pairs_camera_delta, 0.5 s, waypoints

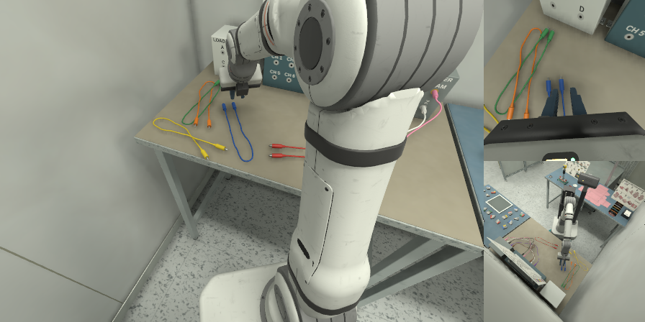R -14 -209 717, -9 19 98, 98 -15 12, 22. Base. Head -10 49. Camera 475, 0 -65 -76

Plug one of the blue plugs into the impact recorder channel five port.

position x=-12 y=+19 z=+52 rotation rx=+0.0 ry=-0.8 rz=-0.5 | base forward=+0 left=+0 turn_left=+0.0
